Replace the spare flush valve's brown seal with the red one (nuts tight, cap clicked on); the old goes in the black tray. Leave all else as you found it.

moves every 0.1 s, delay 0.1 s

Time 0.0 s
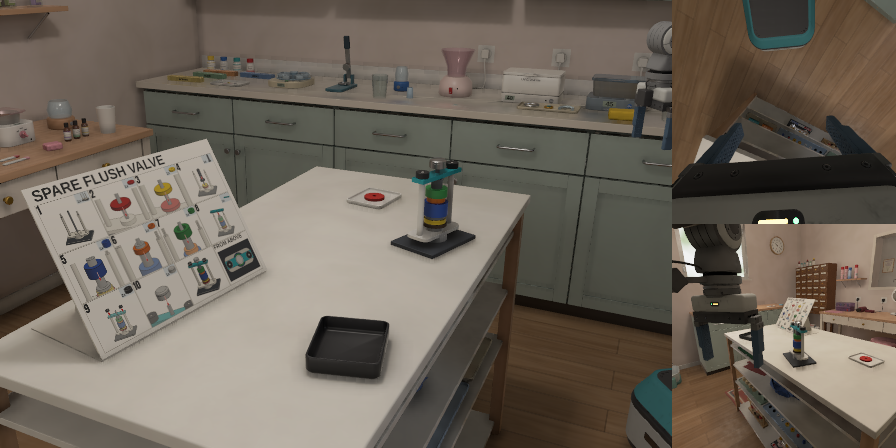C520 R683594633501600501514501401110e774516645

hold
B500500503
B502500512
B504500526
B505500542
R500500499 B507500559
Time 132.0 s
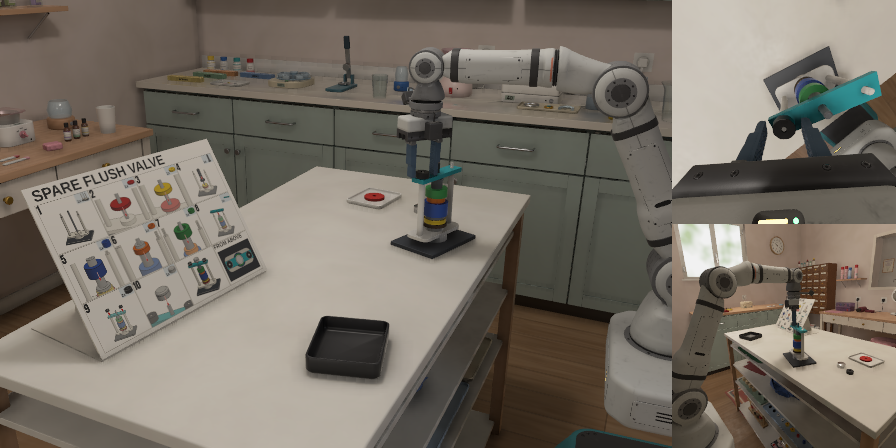C520 R548605604498600500593502537045e637553577

R500500500500532500500
R500500500500532500500
R500500500500532500500
R501499500500532500500
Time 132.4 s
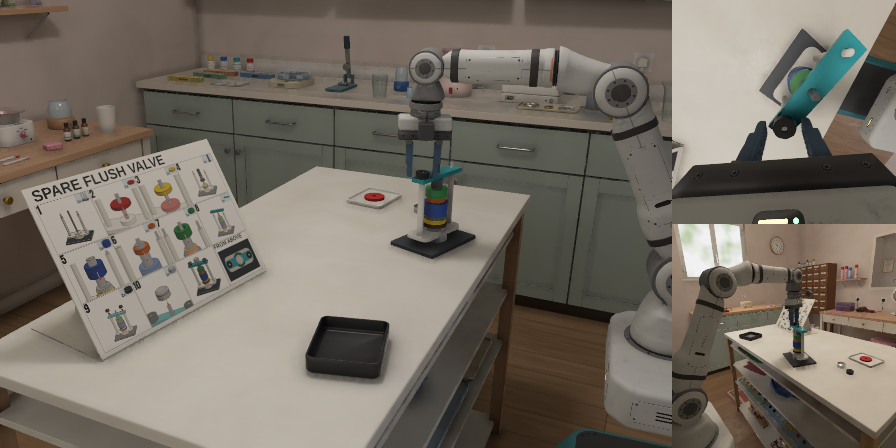C520 R548605604498600501600502491045e637553577

R500500500500531500500
R500500500500531500500
R500500500500532500500
R501500500499532500500
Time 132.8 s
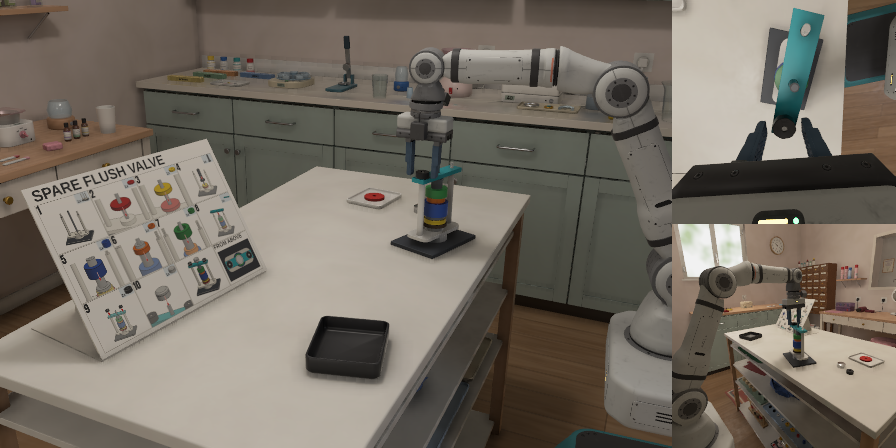C520 R548605604499600502585502448045e637553577

R501500500499532500500
R501499500500532500500
R500499500500532500500
R500500500500532500500
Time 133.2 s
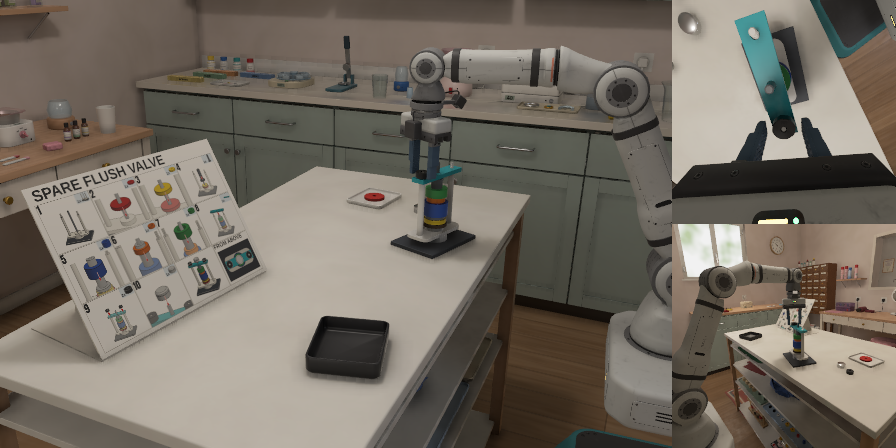C520 R548605604500600502552502415045e637553577

R500500500500532500500
R500500500500532500500
R500499500500532500500
R500500500500531500500
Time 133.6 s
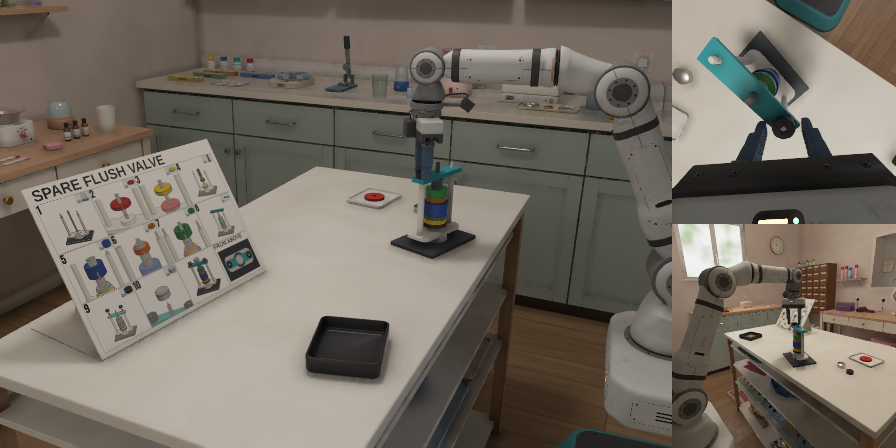C520 R548605604500600501508501400045e637553577

R500500500500531500500
R500500500499532500500
R500500500499532500500
R500500500500532500500
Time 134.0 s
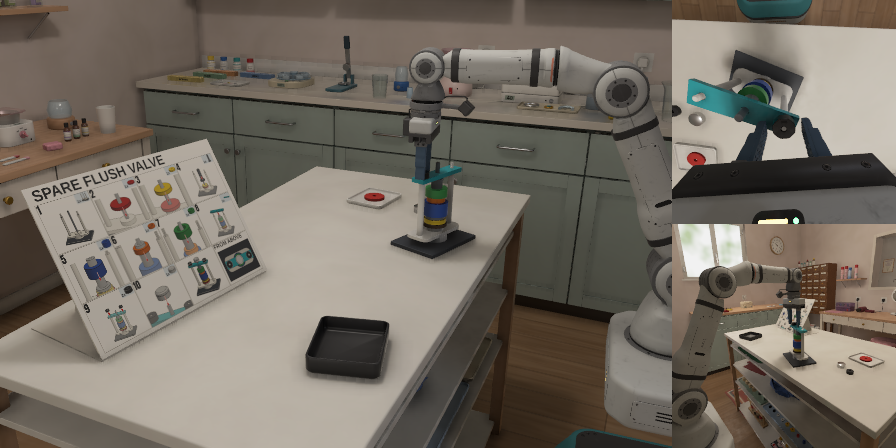C520 R548605604501600501463501407045e637553577

R501500500500532500500
R501500500500525500500
R500499500500512500500
R499499500500503500500
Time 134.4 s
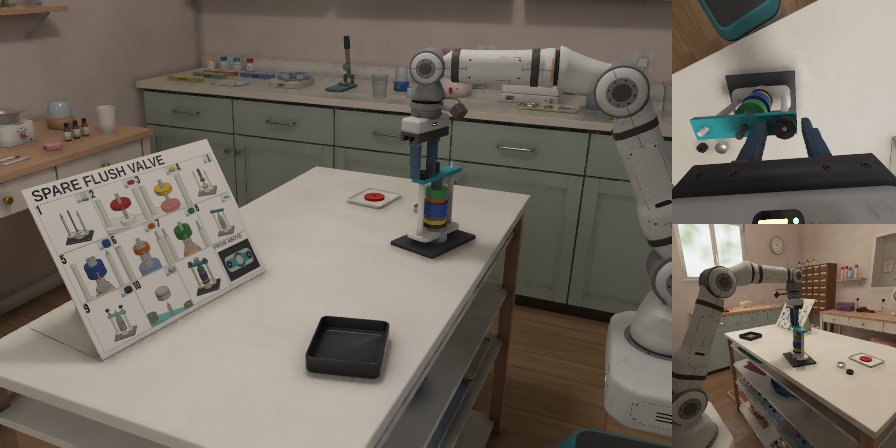C520 R548605604501600500430501429045e637553577

R500500500
hold
hold
hold
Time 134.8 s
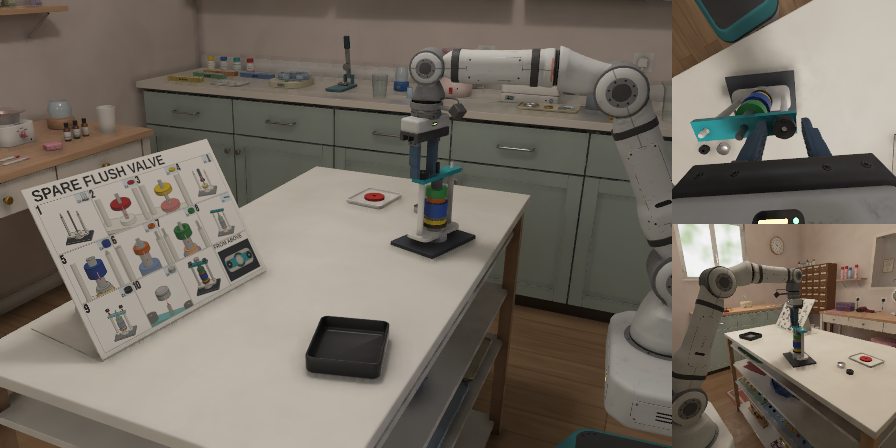C520 R548605604501600500430501429045e637553577

hold
R500500499500500500492
hold
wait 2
R500499500500500500492
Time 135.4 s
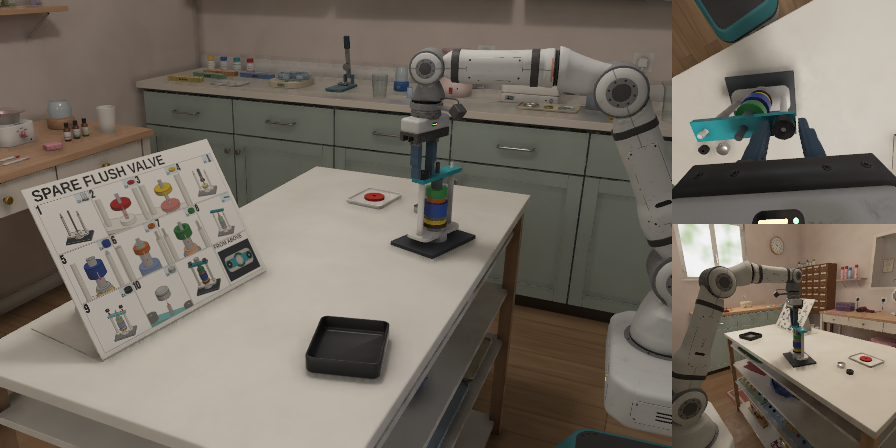C520 R548605604501600500430501429037e637553577

hold
R500500500500500500492
hold
hold
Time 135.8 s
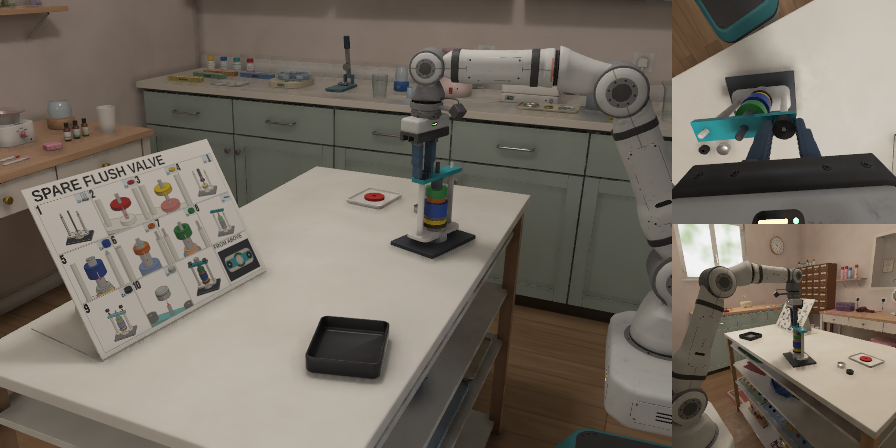C520 R548605604501600500430501429029e637553577

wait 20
R500500500500491500500
R500500500500475500500
R500500500500463500500
R500500500500459500500
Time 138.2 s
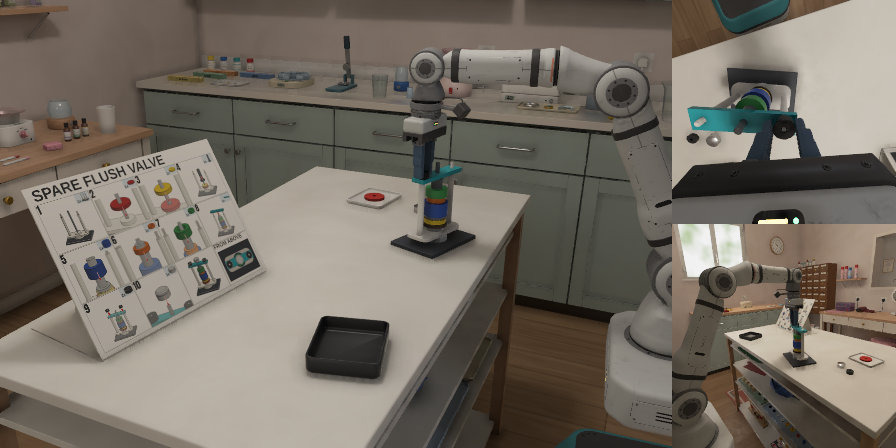C520 R548605604501600501448501415029e637553577

R500500500500459500500
R500500500500459500500
R500500500500459500500
R500500500500459500500
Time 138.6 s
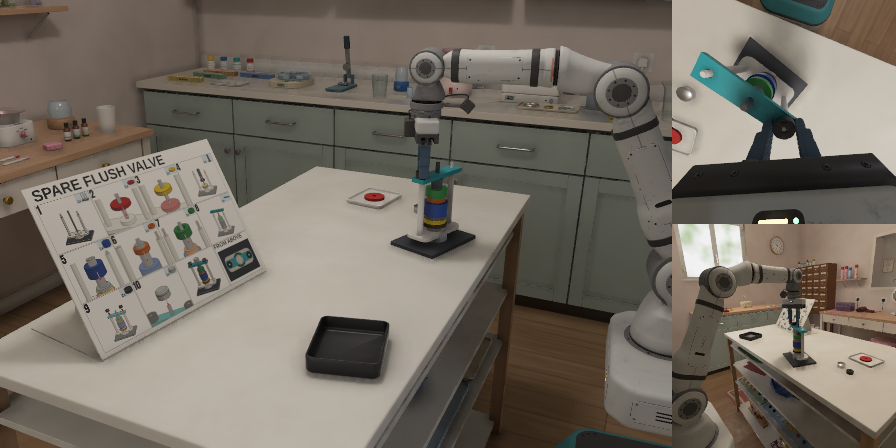C520 R548605604501600501505501400029e637553577

R500499500500459500500
R500499500500459500500
R500499500500459500500
R500499500500459500500
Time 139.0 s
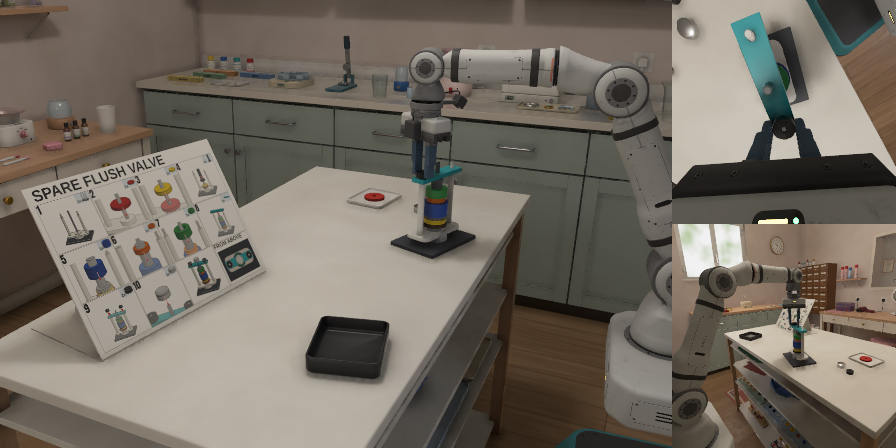C520 R548605604500600501560501420029e637553577

R499499500500459500500
R499499500500458500500
R500499500500458500500
R500499500500459501500
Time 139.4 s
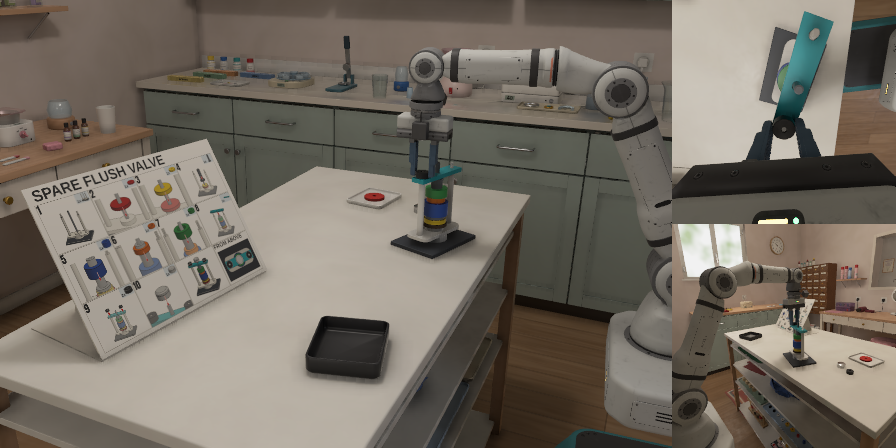C520 R548605604499600501595501468029e637553577

R500499500500459501500
R500499500500459500500
R500499500500459500500
R500499500500459501500
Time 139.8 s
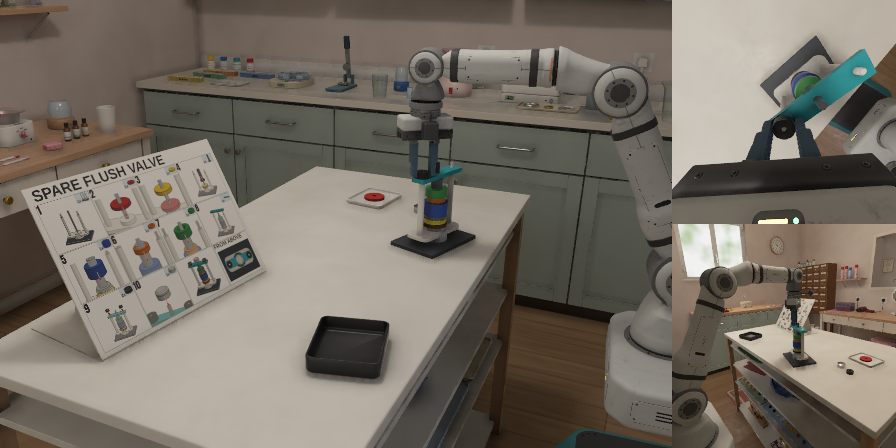C520 R548605604499600500596501527029e637553577

R500499500500459501500
R500499500500468500500
R500499500500483500500
hold
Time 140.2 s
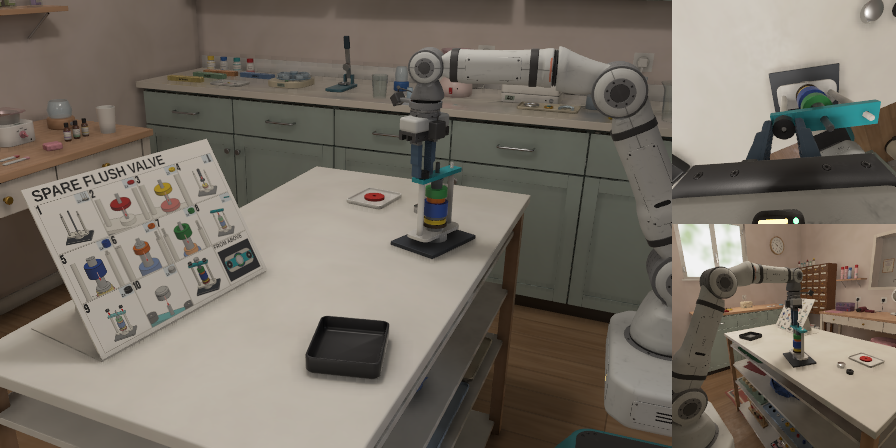C520 R548605604499600500571501570029e636553577

hold
hold
hold
hold
R500498500
hold
R500500500
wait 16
R500500500500500500516
hold
hold
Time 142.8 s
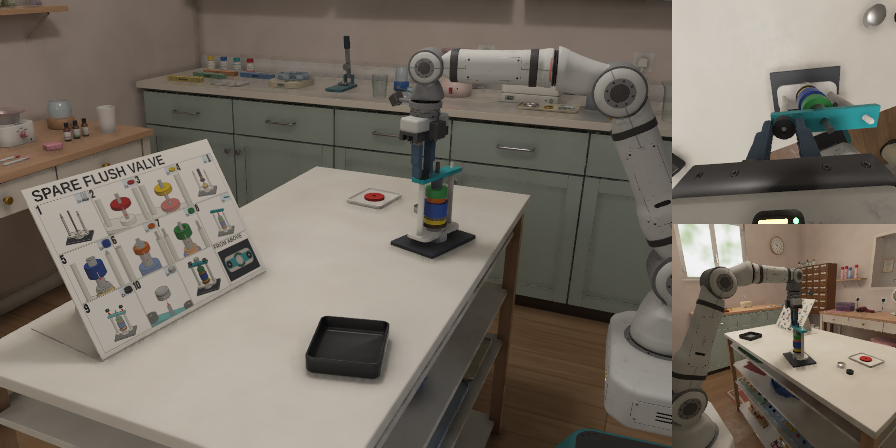C520 R548605604499600500570501571029e636553577

hold
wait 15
R500499500
hold
hold
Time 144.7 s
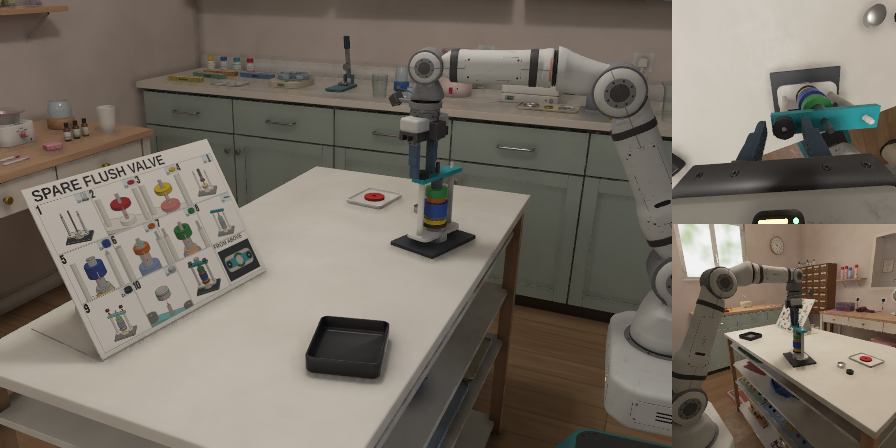C520 R548605604499600500570501571045e636553577

hold
hold
R500500500500507500500
R500500500500519500500
R501499500500528500500
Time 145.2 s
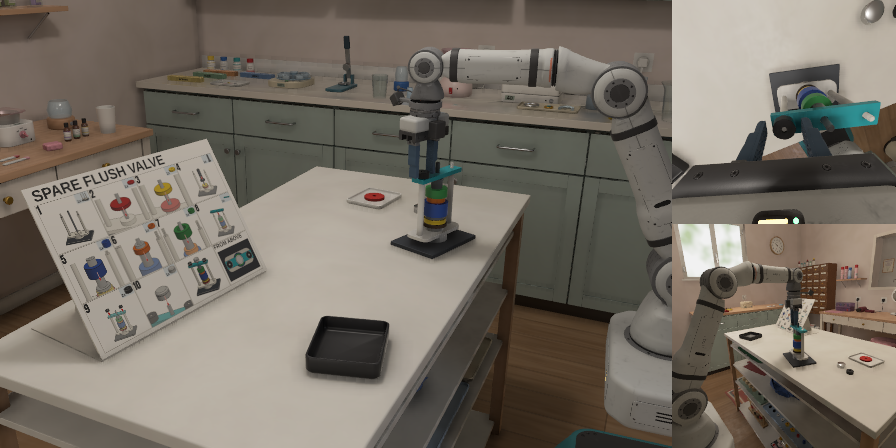C520 R548605604499600500575501566045e636553577

R501499500500532500500
R500500500500532500500
R500500500500532500500
R500500499500532500500
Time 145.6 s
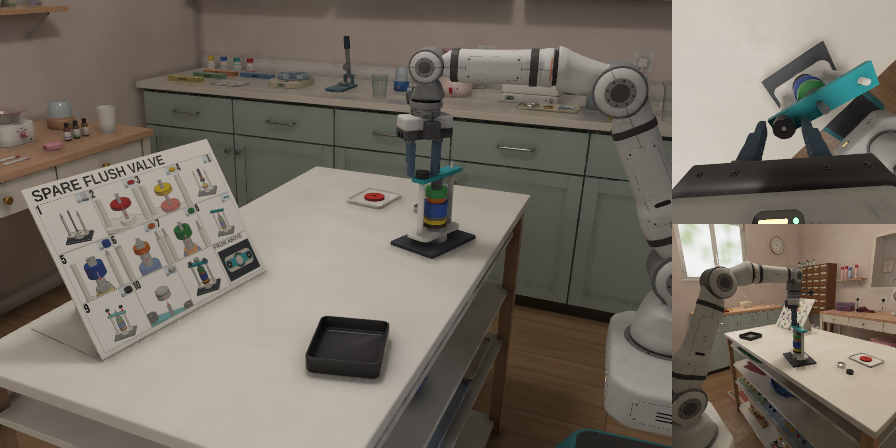C520 R548605604499600500597501526045e637553577

R500499499500532500500
R500500500500532500500
R500500500500532500500
R500500500500532500500
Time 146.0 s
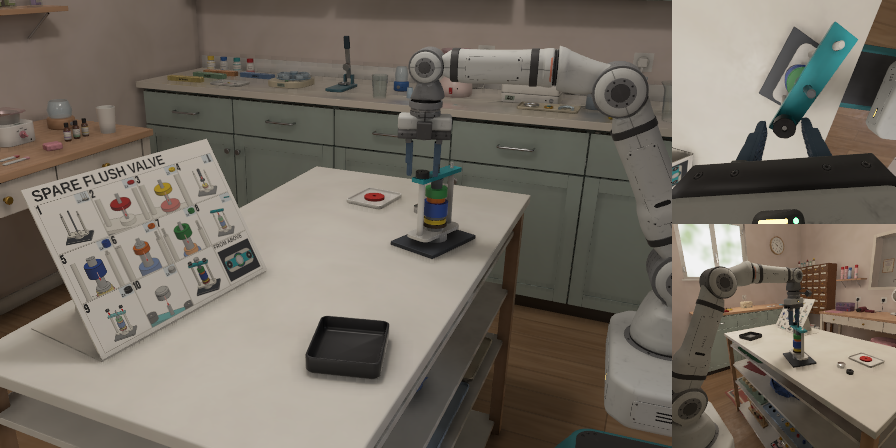C520 R548605604499600501598501480045e637553577

R500500500500532500500
R500500500500532500500
R500500500500532500500
R500500499499531500500
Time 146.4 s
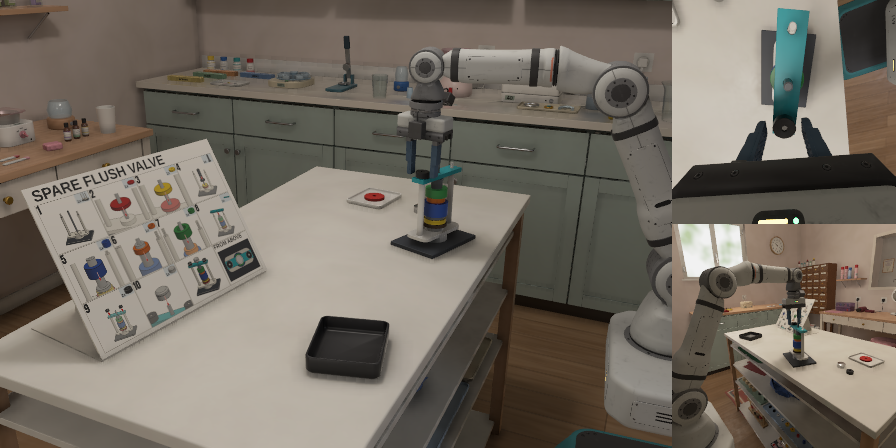C520 R548605604499600501578501438045e637553577

R500500500499531500500
R501499500500532500500
R501499500500532500500
R501500500500532500500
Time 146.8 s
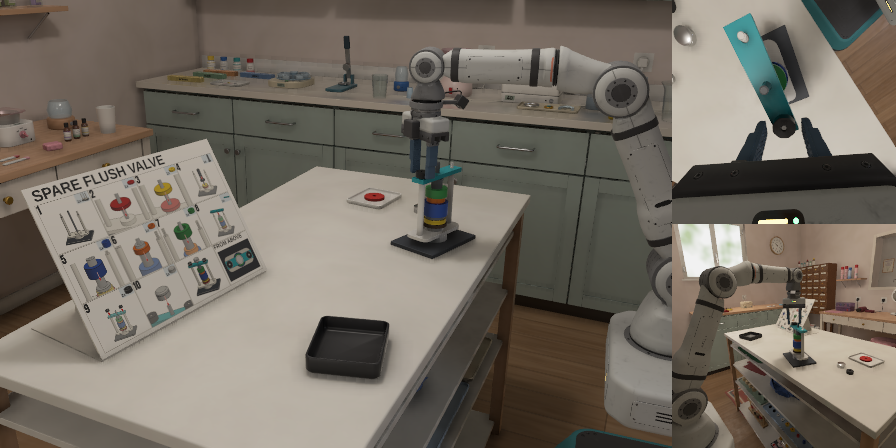C520 R548605604500600501542501409045e637553577

R500500501500532500500
R500500500500532500500
R500500500500532500500
R500500500500532500500
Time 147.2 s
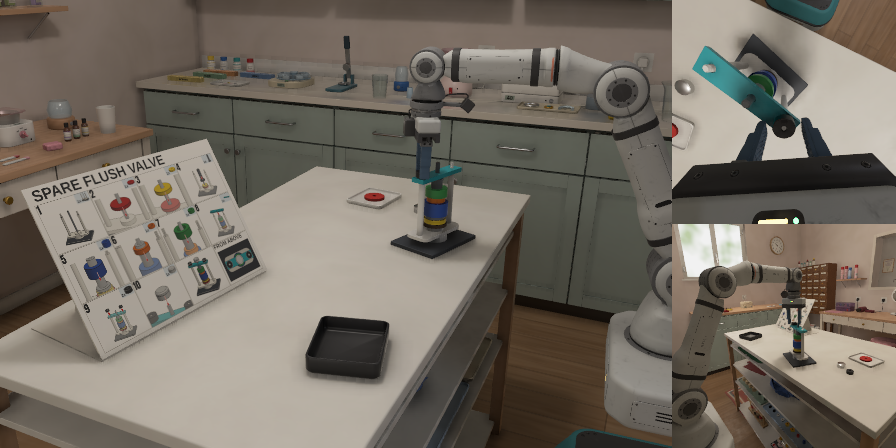C520 R548605604500600501497501400045e637553577

R500500500499532500500
R500500500499532500500
R500500500500532500500
R500500500500531499500
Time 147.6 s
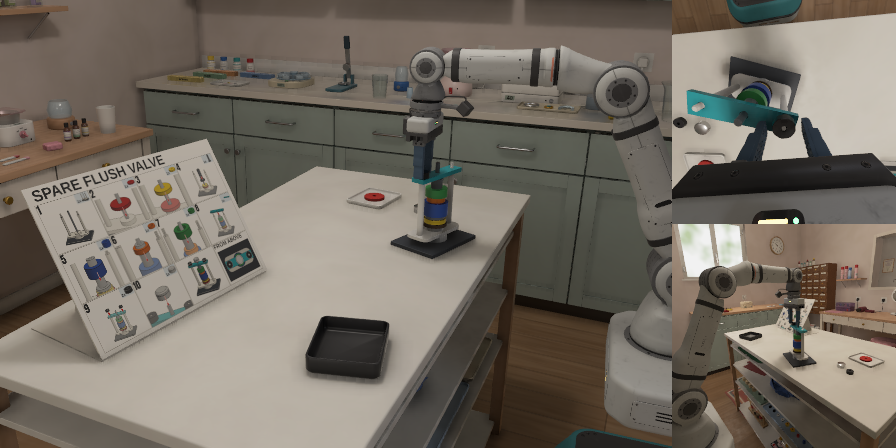C520 R548605604500600500452500412045e637553577

R500499500500524500500
R500500500500513500500
hold
hold
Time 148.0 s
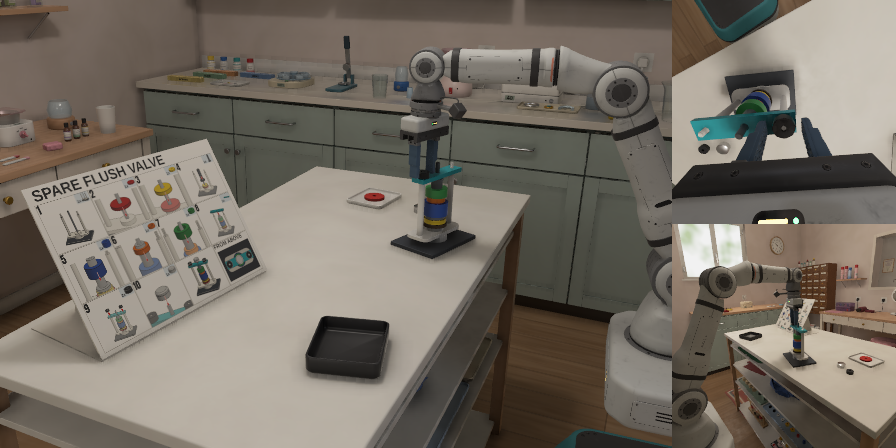C520 R548605604501600500429501429045e637553577

hold
R501499500
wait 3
R500500500500500500492
hold
hold
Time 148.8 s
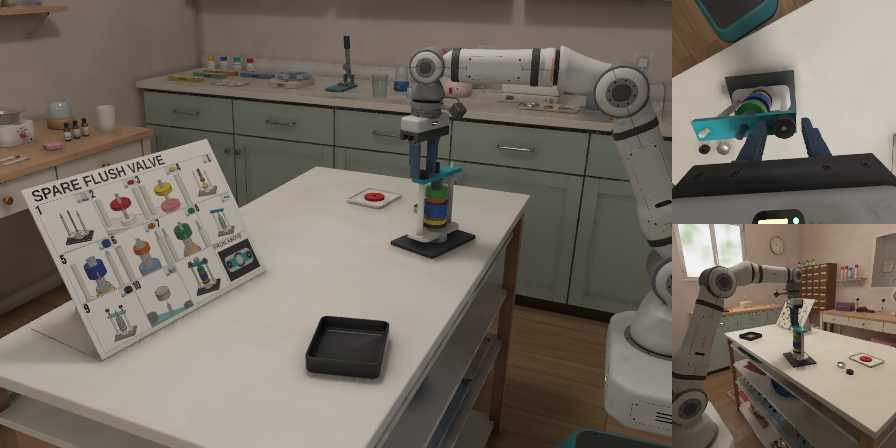C520 R548605604501600500429501429045e637553577

R500500500500500500492
hold
R500500500500500500492
hold
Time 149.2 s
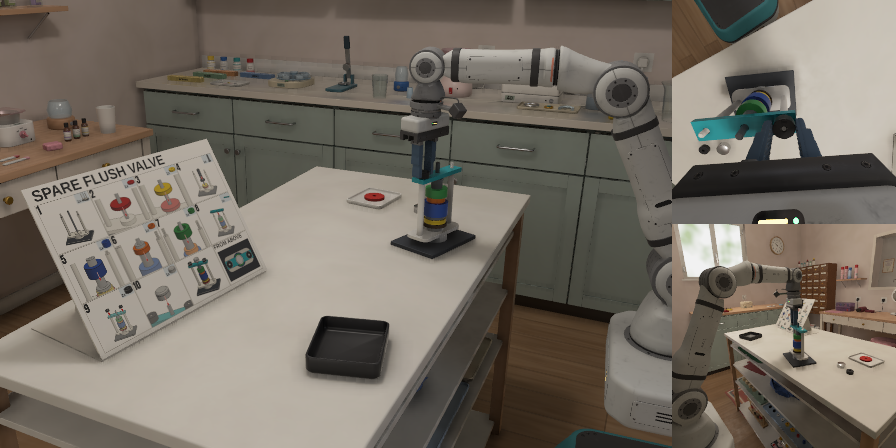C520 R548605604501600500429501429030e637553577

hold
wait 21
R500500500500491500500
R500500500500475500500
R500500500500463500500
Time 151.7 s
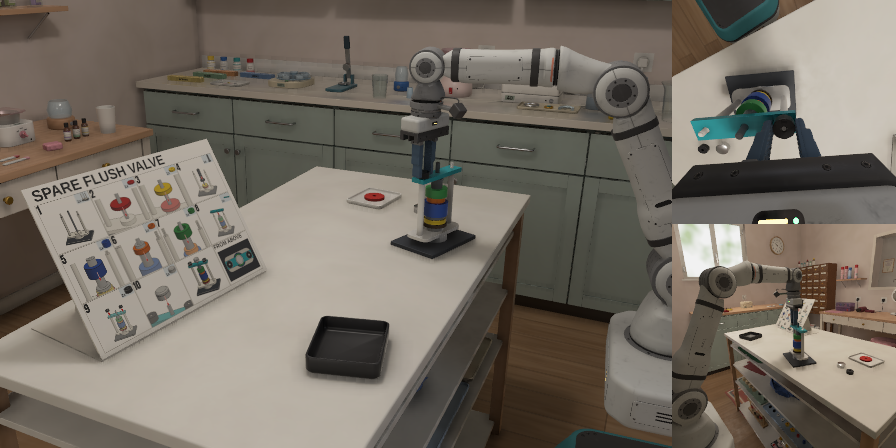C520 R548605604501600500433501426029e637553577

R500500500500459500500
R500500500500459500500
R500500500500459500500
R500500500500459500500
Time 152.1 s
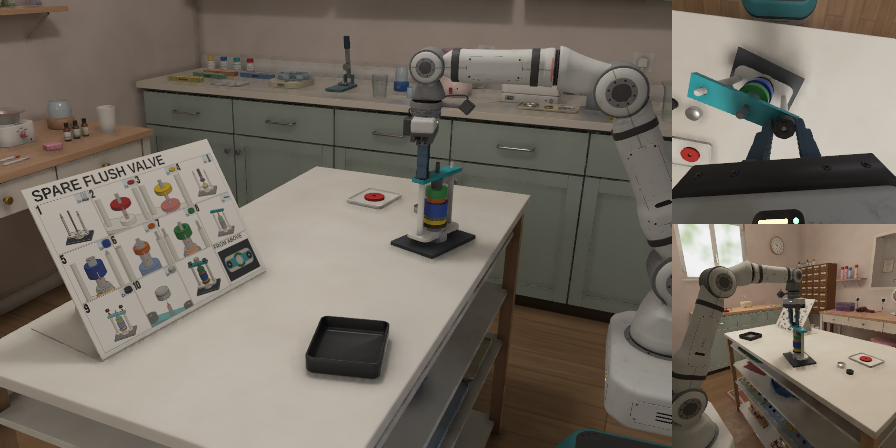C520 R548605604501600501482501402029e637553577

R500500500500459500500
R500500500500459500500
R500500500500458500500
R500500500500458500500
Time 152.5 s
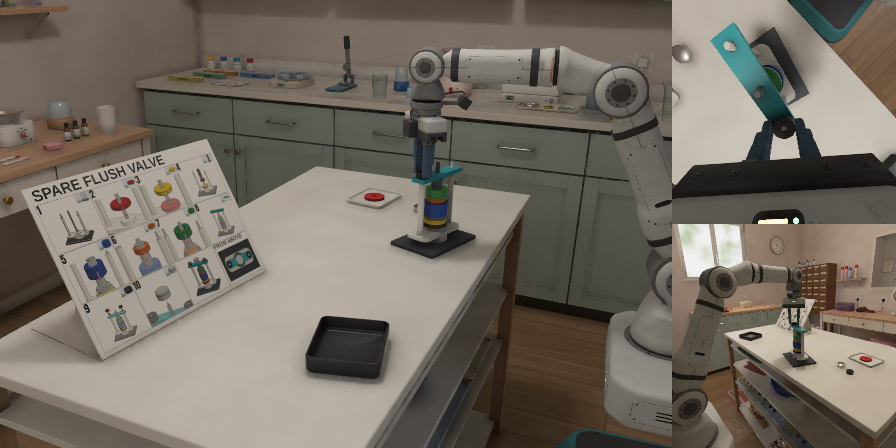C520 R548605604500600501541501409029e637553577

R500500500500459500500
R500500500500459500500
R500500500500459500500
R500500500500459500500
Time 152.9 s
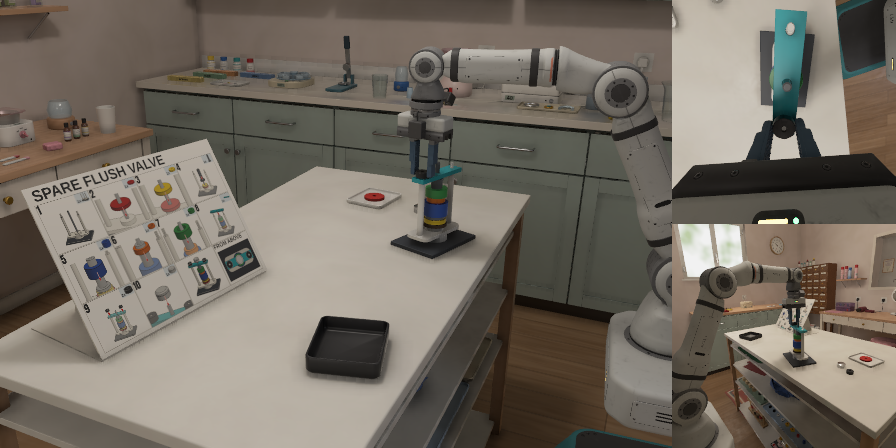C520 R548605604500600501585501448029e637553577

R500500500500459500500
R500500500500459500500
R500500500500459500500
R500500500500459500500
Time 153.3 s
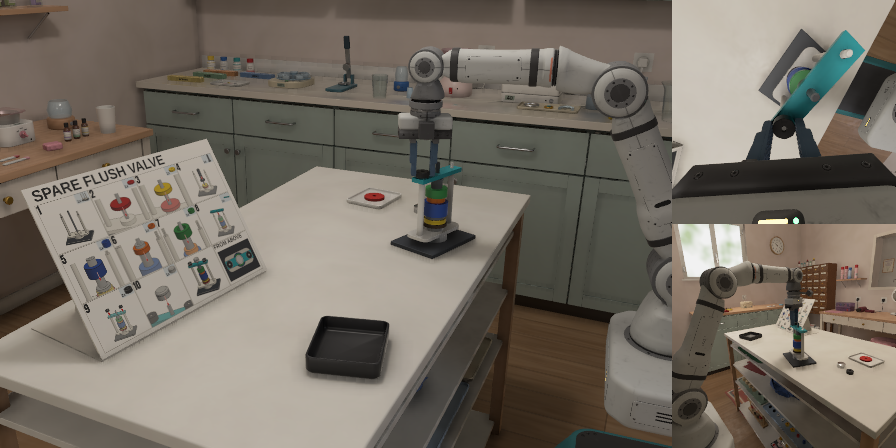C520 R548605604499600500600501504029e636553577

R500500500500458500500
R500500500500458500500
R500500500500468500500
R500500500500484500500
